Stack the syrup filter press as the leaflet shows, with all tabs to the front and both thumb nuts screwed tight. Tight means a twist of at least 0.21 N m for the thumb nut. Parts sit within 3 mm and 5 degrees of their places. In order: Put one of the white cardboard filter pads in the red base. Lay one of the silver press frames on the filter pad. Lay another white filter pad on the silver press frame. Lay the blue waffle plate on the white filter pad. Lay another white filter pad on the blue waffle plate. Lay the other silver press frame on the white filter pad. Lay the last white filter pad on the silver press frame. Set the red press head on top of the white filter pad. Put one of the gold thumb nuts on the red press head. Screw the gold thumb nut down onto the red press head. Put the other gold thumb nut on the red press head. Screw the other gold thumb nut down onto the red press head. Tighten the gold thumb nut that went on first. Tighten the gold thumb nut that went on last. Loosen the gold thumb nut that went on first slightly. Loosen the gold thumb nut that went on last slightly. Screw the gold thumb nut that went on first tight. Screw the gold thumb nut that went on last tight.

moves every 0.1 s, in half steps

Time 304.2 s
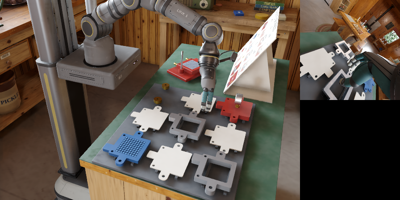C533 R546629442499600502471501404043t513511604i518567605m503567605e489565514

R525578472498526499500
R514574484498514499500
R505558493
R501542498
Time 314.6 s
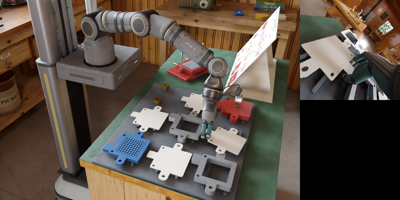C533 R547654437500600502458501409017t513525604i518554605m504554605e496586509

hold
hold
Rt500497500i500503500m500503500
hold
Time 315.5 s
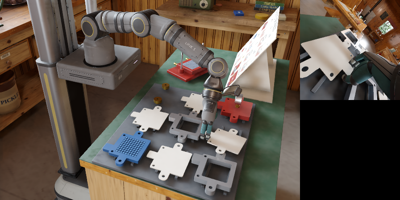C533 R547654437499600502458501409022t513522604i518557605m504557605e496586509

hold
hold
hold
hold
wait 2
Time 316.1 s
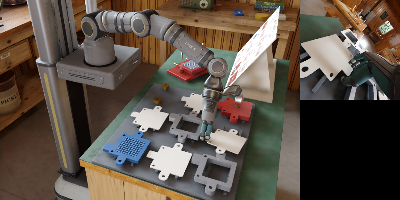C533 R547654437499600502458501409034t513516604i518563605m503563605e496586509

R501498498497504501500t500498500i500502500m500502500
R501496498494506504500
R501496498491508505500
R501496498489510506500
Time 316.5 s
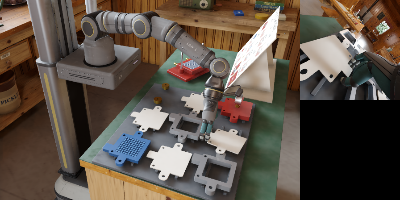C533 R547653437498600498455497411037t512515604i518565605m503565605e497588510

R501496498489510506500
R501494498487510505500
R503496499489510506500
R503496499489510506500
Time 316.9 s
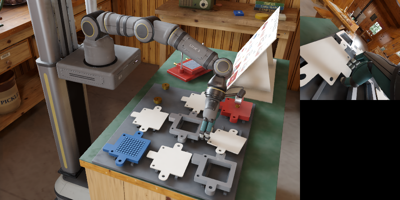C533 R547653436494599492450490414037t512515604i518565605m503565605e498592511

R503498499489510506500
R501498498491508505500
hold
hold
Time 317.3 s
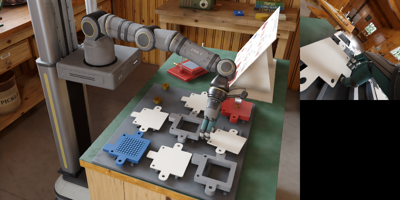C533 R548652436491599487447484417037t512515604i518565605m503565605e499600511

hold
hold
R501498498t500503501i500497500m500497500
Rt500505501i500495500m500495500
R501498498m500495500
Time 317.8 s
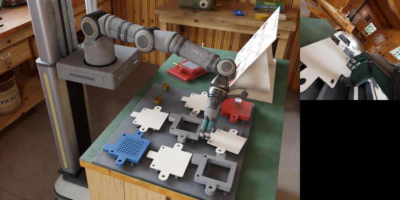C533 R548652436491599487447484417033t513516605i518562605m503563605e499602511

Rt500505500i500495500m500495500
Rt500505500i500495500m500495500
Rt500505500i500495500m500495500
Rt500501500i500499500m500499500
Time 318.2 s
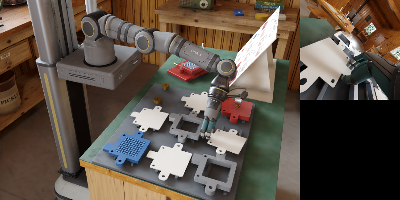C533 R548652435491599487447484417025t513520605i518558605m503558606e499603510

Rt500506498i500498499m500499499
Rt501509498i500497499m500499499
Rt501508498m500498499
Rt501508498i500495499m500496499
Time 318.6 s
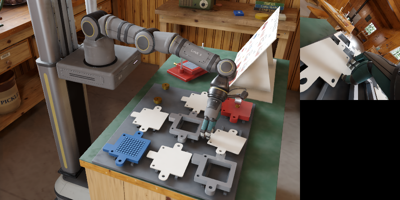C533 R548652436491599487447484417024t513521605i518558605m503559605e499603510

hold
hold
hold
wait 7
R498496499
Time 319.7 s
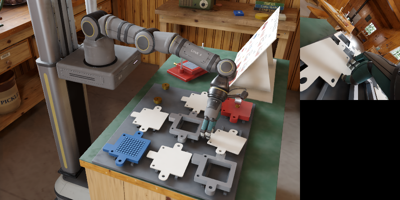C533 R548652436491599487447484417024t513521604i518558605m503558605e499603511

R498492499
R500490500
R500490500
hold
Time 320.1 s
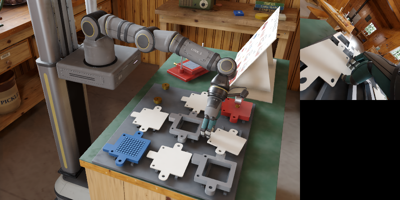C533 R548651436491599487447484417024t513521604i518558605m503558605e499602511

hold
hold
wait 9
Rt499507499
hold
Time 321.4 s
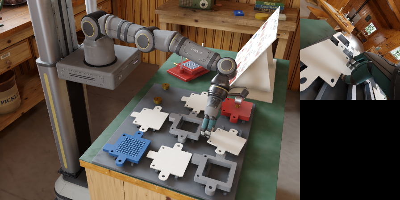C533 R548651435491599487447484417024t513521605i518557605m503558605e499602511

R499500502500498500500
R501500503500496500500
R502500505500492500500
R502502505500490500500
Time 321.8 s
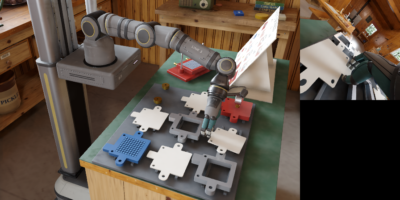C533 R548651436491599487449484415024t512521605i518557605m503558605e499597511

R501502507500488500500t501508498
R500502509500488500500
R501502512500488500500e497458507
R501502512500488500500
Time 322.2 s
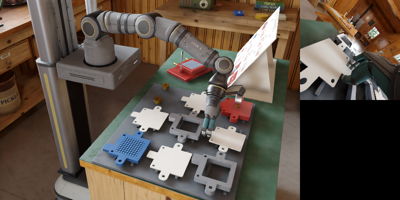C533 R548651438492599486455484412024t512521604i518557605m503558605e500589513

R502502510503488499500
R501502507505490498500
R500504504508492497500
R499504502509496495500
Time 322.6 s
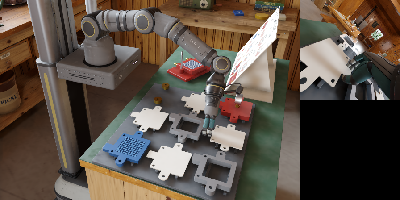C533 R549652439494599489460487409024t512521604i518557605m503558605e499585514

R500506500511498496500
R500506500511500494500
R499506497511500496500
R499504497511500496500
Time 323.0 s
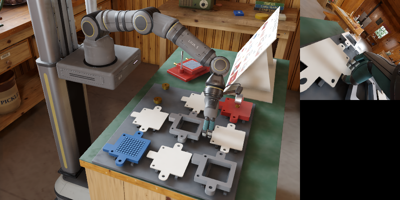C533 R549653439497600495460494408024t512521604i518557605m503558605e497584512

R498504499508500497500
R498502499508500497500
hold
R498500499
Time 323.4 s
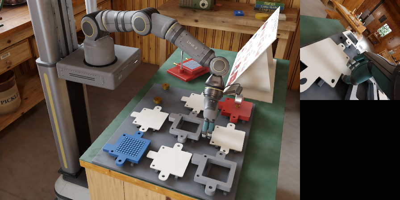C533 R549654439498600499460498408024t512521604i518557605m503558605e497585511

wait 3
Rt501506499i499496499m500498499
Rt500502500i500499500m500499500
Rt500499500i500501500m500501500
Rt500499500i500502500
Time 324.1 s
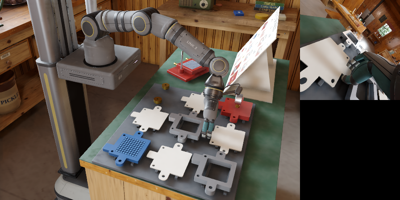C533 R549654439498600499460498408026t512519605i518558605m503559605e497585511

Rt500498500i500502500m500502500
Rt500498500i500503500m500503500
Rt500494500i500506500m500506500
Rt500493500i500507500m500507500
Ri500505500m500505500
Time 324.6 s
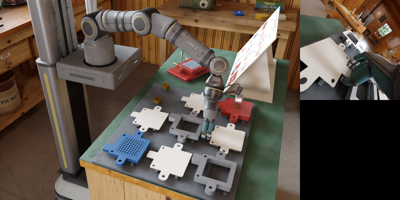C533 R549654439498600499460498408037t512515605i518564605m503564605e497585511

hold
hold
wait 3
R500486500
R500472500
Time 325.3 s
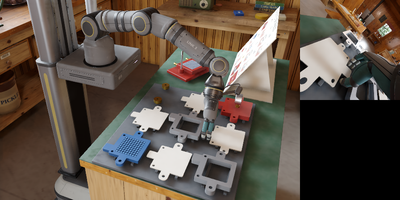C533 R549654439498600499460498408042t512512605i518566605m503567605e497584511

R503458499500494500500
R504454500500488500500
R509464500500478500500
R512480499500468500500
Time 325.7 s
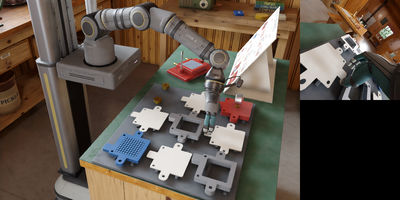C533 R550647439498600499466498406042t512512605i518566605m503567605e495579511

R513492499500460500500
R514496497500458500500
R516496498502456501500
R517498496502456501500
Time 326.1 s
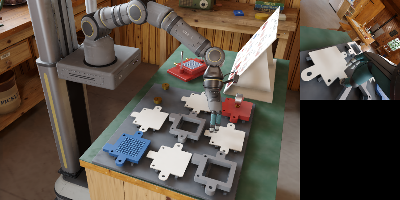C533 R552646439498600498486498401042t512512605i518566605m503567605e493574511

R517498496502456501500
R516500498500456500500
R515498500501456498500
R515498500501456498500
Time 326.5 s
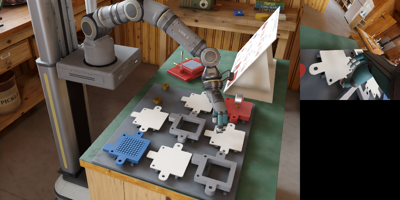C533 R555646439498600499516499401042t512512605i518566605m503567605e490571510

R513500499503456499500
R516500498502456501500
R513500499502456501500
R513500499500456500500
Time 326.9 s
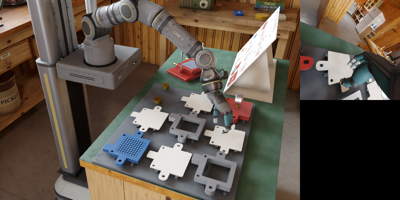C533 R558646439498600499541500409042t512512605i518566605m503567605e486571506

R514498497501456498500
R516498498501456498500
R516498498503456499500
R516500498502454501500
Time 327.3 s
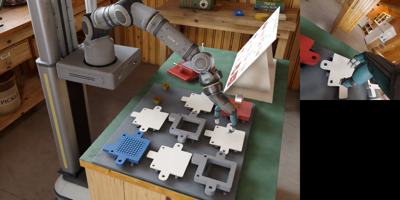C533 R561646439498600499563500423042t512512605i518566605m503567605e482572501

R516498498502454501500
R516498498500456500500
R515498500501458498500
R515498500501460498500
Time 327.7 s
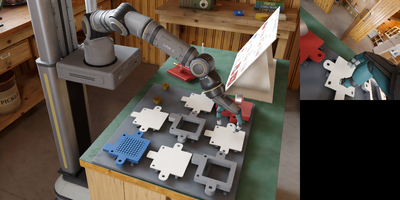C533 R564645439498600499581501442042t512512605i518566605m503567605e478579495

R512500499500466500500
R511500500500472500500
R506500501500478500500
R504500500503484499500
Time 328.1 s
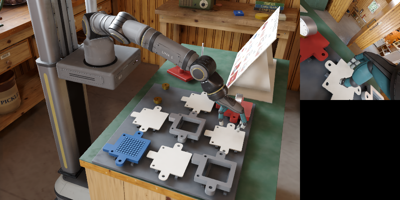C533 R565645439498600499590501456042t512512605i518566605m503567605e478585493

hold
R502500501500496500500
hold
hold
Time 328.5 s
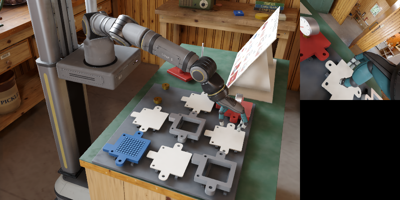C533 R566645439499600499592501462042t512512605i518566605m503567605e479587493

hold
Ri500501500
Rt500495501i500507500m500503500
Rt500481499i500522496m500515498
Rt500468493i500533491m500527495
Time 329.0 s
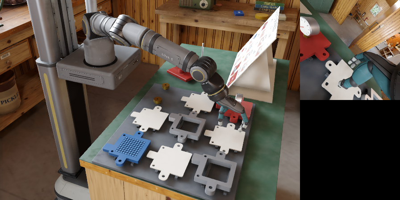C533 R566646439499600499592501462062t512502605i518579604m503574605e478587493

Rt499465487i500533488m500534490
Rt499474486i500525487m500530488
Rt500485488
Rt501494493m500510493
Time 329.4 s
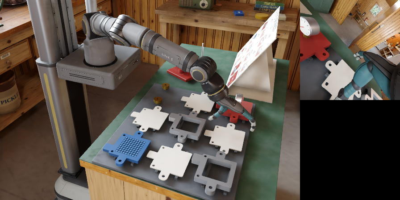C533 R566646439499600499592501462080t512470591i518609591m503608593e478587493

hold
Rt501502502i500497503m500497503
R500502500t500508507i500491507m500492506
R500506500t500508508i500498502m500499501
